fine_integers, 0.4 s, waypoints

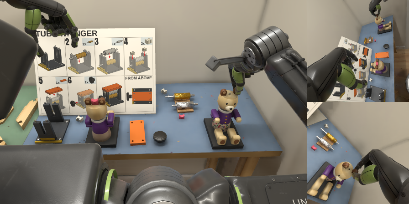R 421 -470 169, 8 -22 -97, 100 3 8, 0, tips 16 35 124, 16 56 126, 7 45 63, -10 43 56, -22 42 51. L 389 1 321, 0 0 -100, -57 82 0, 43, tips 15 -7 124, 15 -86 125, 6 -43 74, -10 -41 65, -21 -39 60. Camera -109 -205 546, 78 -3 -62, -4 -100 0
42110,-46956,16938,20432,20860,-1486,14,1585,3521,12440,1630,5578,12562,653,4490,6256,-1000,4319,5597,-2201,4220,5077,38912,139,32084,-9403,29956,-67,4266,1504,-717,12433,1497,-8640,12541,620,-4326,7423,-974,-4069,6545,-2145,-3876,5959

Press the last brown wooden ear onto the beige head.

42109,-46948,16683,20432,20862,-1488,0,1734,4938,11953,1890,4061,11989,646,4511,6325,-1023,4264,5580,-2127,4122,5152,38898,139,32087,-9304,29973,-19,4388,1513,-695,12429,1499,-8705,12540,621,-4363,7393,-977,-4074,6550,-2104,-3925,5922
